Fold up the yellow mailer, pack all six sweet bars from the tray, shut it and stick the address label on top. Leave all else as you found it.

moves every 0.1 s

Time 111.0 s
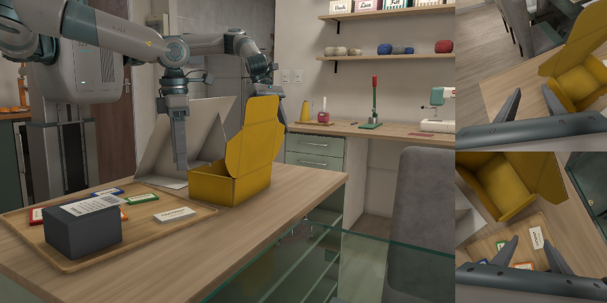C512 R471557460505600503531501405069e388466443 L546549543526581448417492445056e506466655

R475527463500460498500e475523486 L557495487483512486500
R482548475500472499500e488530493 L535497492490507491500
R490551487500485499500
R495535495
hold
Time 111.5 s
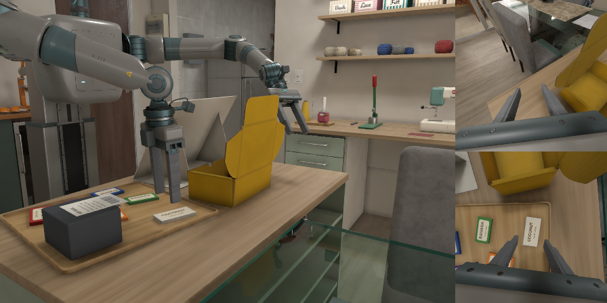C512 R465574451506600505560500420069e381476439 L559549540529572437412495454056e506472658

hold
hold
hold
R499515500500499500505 L499499500
R498530499
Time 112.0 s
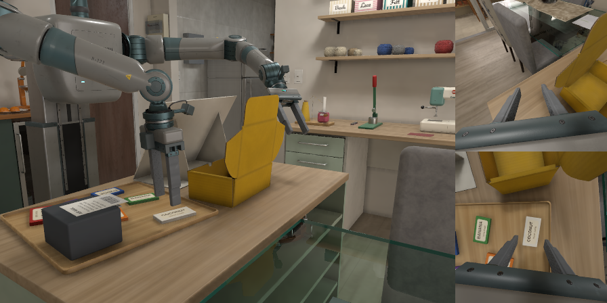C512 R465576451506600504561500421074e381477439 L559548540529571436412495453056e506472657

R497536499
R497529499500500500497
R498516499
hold
hold
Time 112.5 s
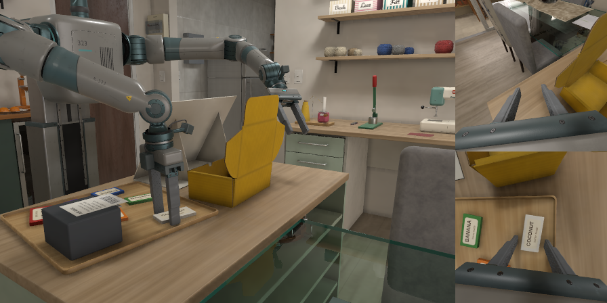C512 R464586451505600505561501421071e383484440 L559548540529571437412495453056e506472657

hold
hold
hold
R499500501500500500470
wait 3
R499494500
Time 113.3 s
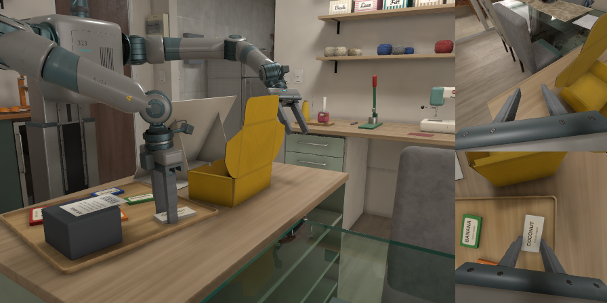C512 R465586451505600505561500421047e383484440 L559548540529571437412495453056e506472657

R499486500500500500491
R499474500e501486499
R499463501e498479498
R499464501
hold
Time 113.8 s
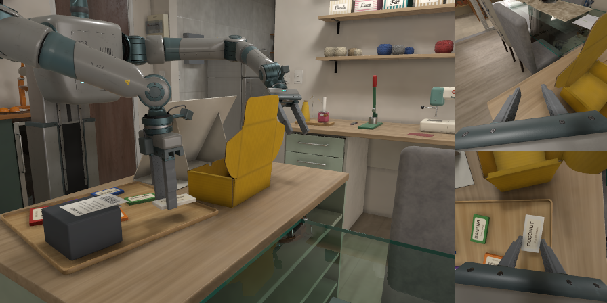C512 R464576451506600504561500421047e381478439 L559548540529571436412495453056e506472657

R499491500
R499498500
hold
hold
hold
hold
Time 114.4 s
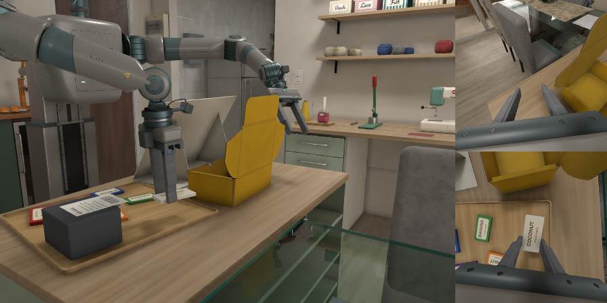C512 R464574451505600505561500421047e381477439 L559548540529571437412495453056e506472657

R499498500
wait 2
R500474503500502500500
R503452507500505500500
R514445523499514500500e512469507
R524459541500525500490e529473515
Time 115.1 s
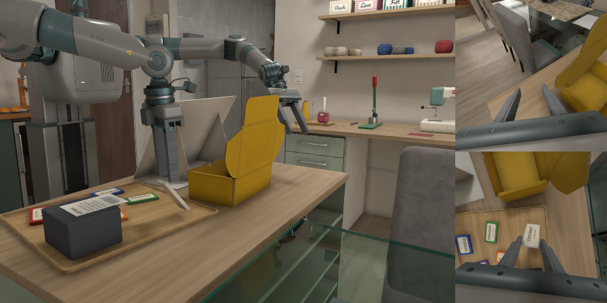C512 R467560455506600504553500415048e380470439 L558548540529571437412495453056e506472657

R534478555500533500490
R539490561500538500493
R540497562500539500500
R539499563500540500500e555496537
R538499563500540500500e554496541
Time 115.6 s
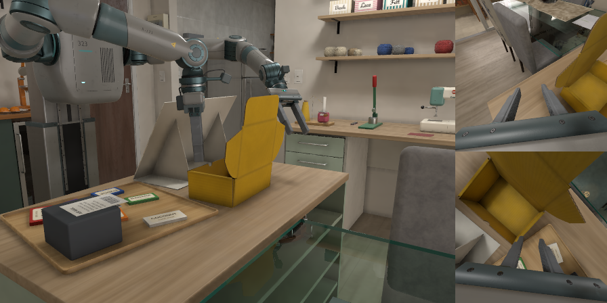C512 R484556481507600500498500400041e400465451 L559548540529572437412495453056e506473657

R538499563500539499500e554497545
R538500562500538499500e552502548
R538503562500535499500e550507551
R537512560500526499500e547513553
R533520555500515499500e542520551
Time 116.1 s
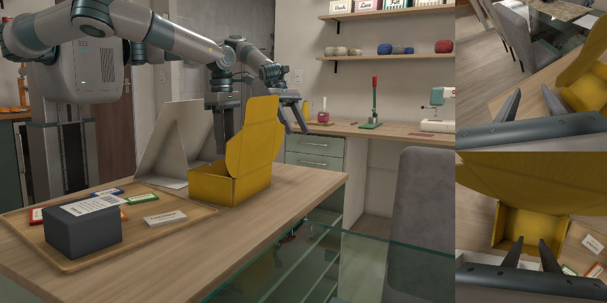C512 R500559509505600496450499414041e422465472 L559548541529571436412495453056e506472657

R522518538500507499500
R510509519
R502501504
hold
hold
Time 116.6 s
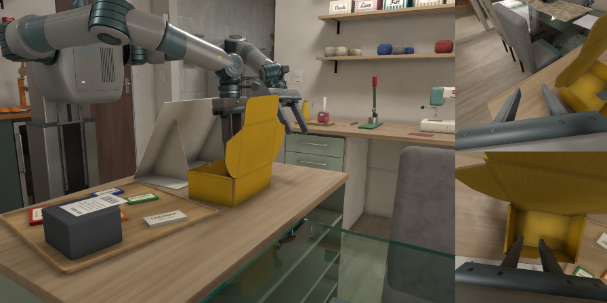C512 R505563516506600496446500416041e428468481 L559548540529571436412495453056e506472657

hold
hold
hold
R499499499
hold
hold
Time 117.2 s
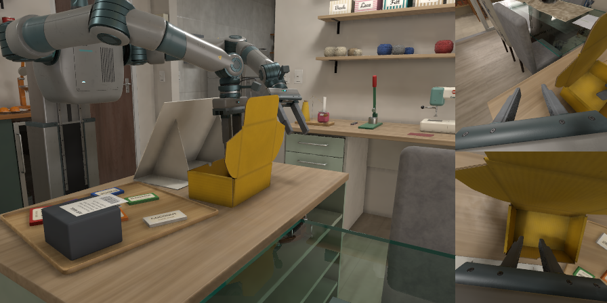C512 R505563516506600496446500416041e428469481 L559548541529571436412495453056e506472657

hold
R489487485500492500530
R478477468500484500500
R468477449500476500500e464486455
R461487441501472500500e458493451
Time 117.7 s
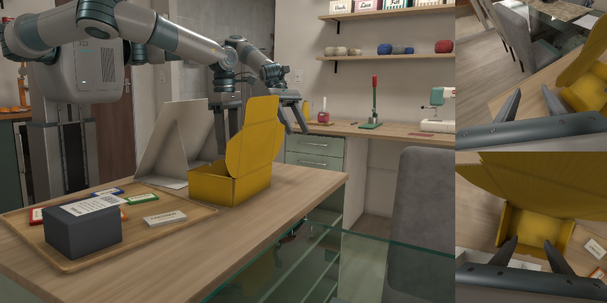C512 R500557507507600497460500408071e422465472 L559548541529571436412495453056e506472657

R458496437501469501500e454501451
R458499436500468501500e452504454
R458499436500468501500e451505458
R458499436500468500500e451505462
R457499435500468500500e450507465
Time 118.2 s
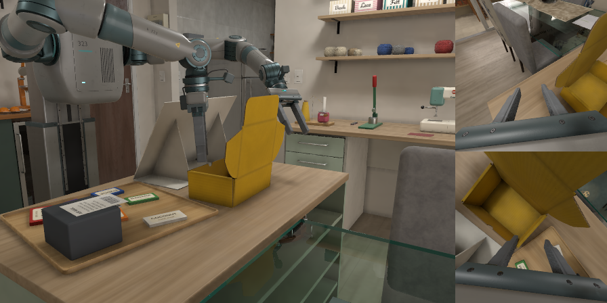C512 R483556479507600500507500400071e400465451 L559548540529571436412495453056e506473658

R457501435500469501500e452509470
R458508437500469501500e456511475
R462518442500471501500
R472538458500479500500
R483553476500488500500
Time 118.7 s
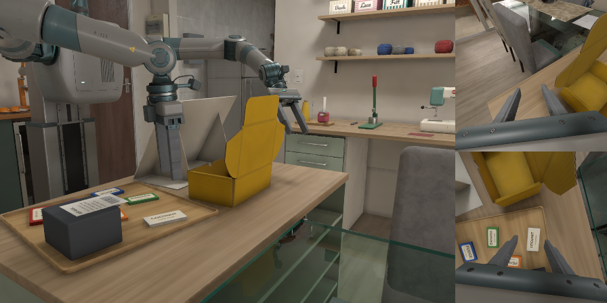C512 R466562452506600504549501413071e381470439 L558548540529571436412495453056e506472657

R493544491
R498523498
hold
R499499501499500500500
hold
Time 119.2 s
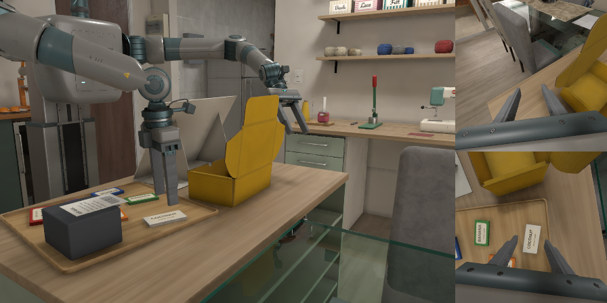C512 R465574450506600504553500415071e380477439 L559548540529571436412495453056e506472657

R499502500
R498516498e504509502
R497530497e505517503
R496534496e508518504
R497527496e507515504
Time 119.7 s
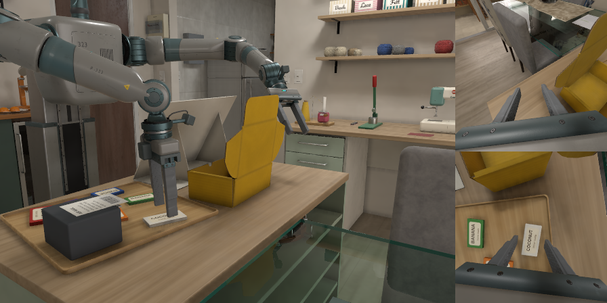C512 R464582449505600504553500415071e382481440 L559548540529571436412495453056e506473658

R498517498e505511503
hold
hold
hold
hold
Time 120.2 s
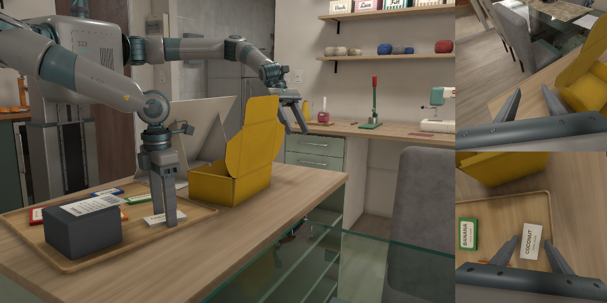C512 R464586448506600504553500415071e382483440 L559548540529571436412495453056e506473657

R499499500500500500464
hold
hold
hold
R499497501
R499490501
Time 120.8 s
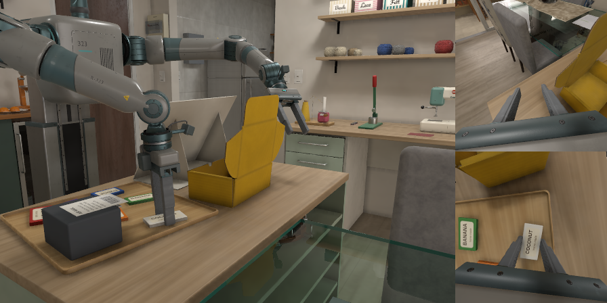C512 R464586448506600504553500415047e382483440 L559548540529571437412495453056e506473657

R499481500
R499469500
R499462501
R499469501
hold
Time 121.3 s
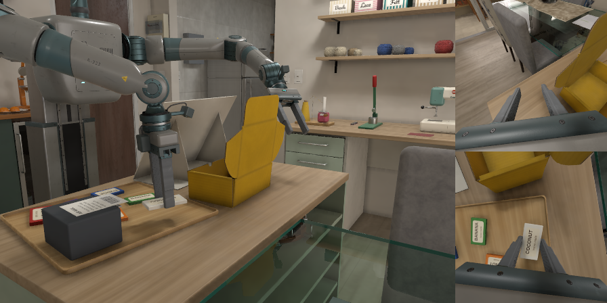C512 R464575448506600503553500415047e380477439 L559548540529571436412495453056e506473657

hold
hold
R501474503500501500500e501486501
R505451508500504500500e502473502
R517444523500513499500e514471507
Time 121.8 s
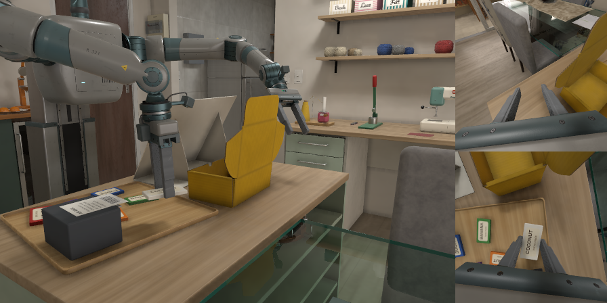C512 R465567449506600504551500414047e379473439 L559549540529572437412495453056e506473657

R528459541500523500500e530479515
R538479555500531500500e547485524
R543491560500534500500
R544497561500535500500
R544498561500536500500
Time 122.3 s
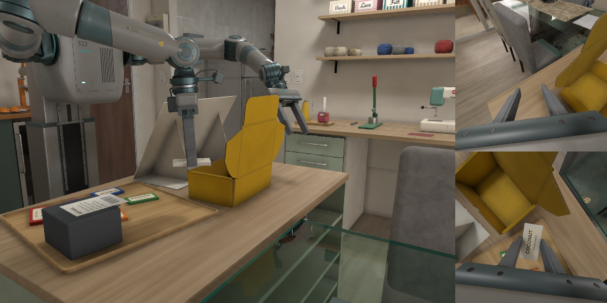C512 R478556468507600501516500401047e396465448 L559549540529572437412495453056e506473657

R543499561500536499500e556500542
R543499562500536499500e555498547
R543500562500535499500
R543503561500533499500
R542512559500524499500
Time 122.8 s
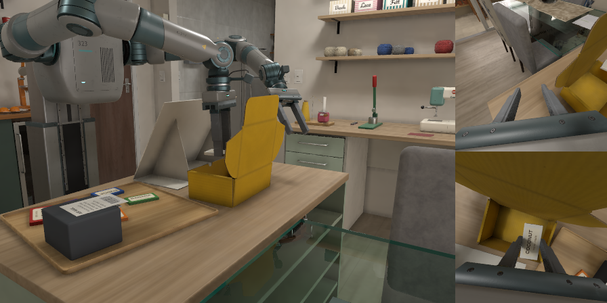C512 R499557498505600497458500409047e419465469 L559548541529571436412495453056e506472657

R538519554500514499500e543523555
R525518537500506499500e529518540
R511509518
hold
R498499499
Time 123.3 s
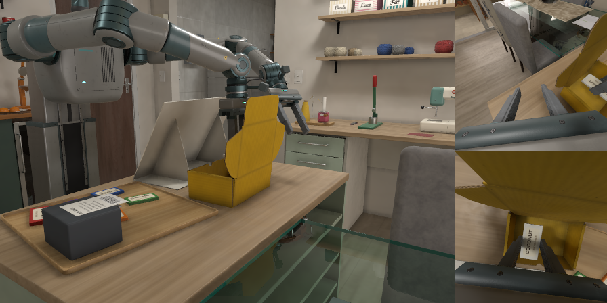C512 R510563513506600496447500415047e430470483 L559548541529571436412495453056e506472657

hold
R499502500
R499518501
R499536501
R498550500
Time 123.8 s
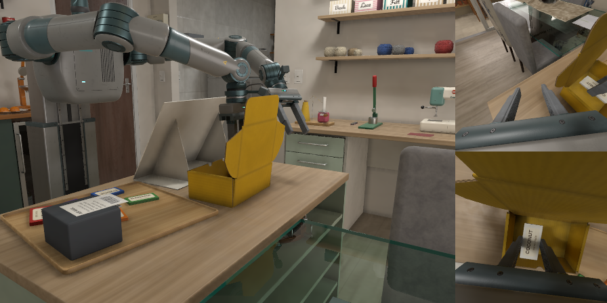C512 R510568513506600496447500415047e430474484 L559548541529571436412495453056e506472657

R498553500
R499545501e504531511
R498533501
R499517500
R498506500
